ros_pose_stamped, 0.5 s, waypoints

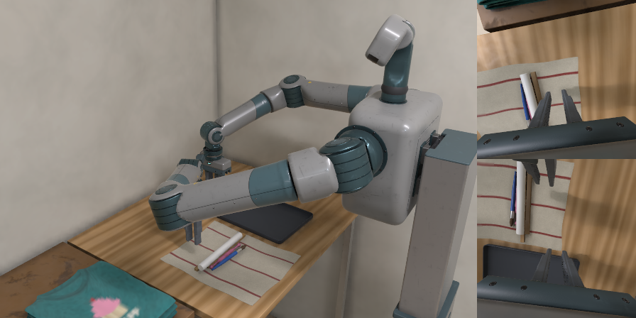R 669 -38 120, -1 0 -100, 100 -4 -1, 26. L 616 150 67, -1 0 -100, 100 -4 -1, 27. Base. Camera -277 1184 985, 51 -75 -42, -82 -57 0
right_pose: {position: {x: 0.6691, y: -0.0381, z: 0.1205}, orientation: {x: -0.720, y: -0.694, z: 0.003, w: 0.002}}
right_gripper: {position: 0.0260}
left_pose: {position: {x: 0.6158, y: 0.1505, z: 0.0675}, orientation: {x: -0.721, y: -0.693, z: 0.004, w: 0.003}}
left_gripper: {position: 0.0274}
base: {forward: 0.0000, left: 0.0000, turn_left: 0.000}

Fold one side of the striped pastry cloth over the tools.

right_pose: {position: {x: 0.6664, y: 0.0031, z: 0.0332}, orientation: {x: -0.720, y: -0.694, z: -0.001, w: 0.000}}
left_pose: {position: {x: 0.6760, y: 0.1896, z: 0.0330}, orientation: {x: -0.721, y: -0.693, z: 0.002, w: 0.003}}
left_gripper: {position: 0.0304}
base: {forward: 0.0002, left: 0.0000, turn_left: 0.000}
